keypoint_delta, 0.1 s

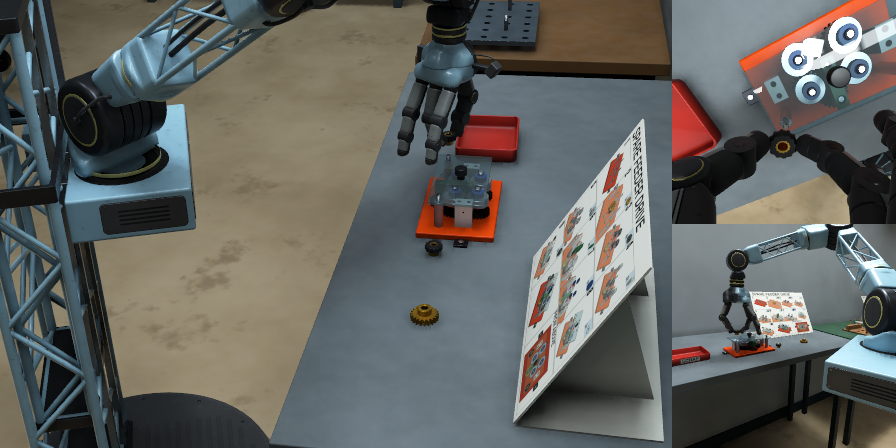R 167 827 1749, 0 100 0, -65 1 -76, 24, tips 0 -26 175, 30 94 176, 0 22 178, -30 95 177. Camera 949, -2 50 86, 100 5 0

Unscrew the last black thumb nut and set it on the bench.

R506513525493500484506500514t500506498i500501500m500491497r500500500
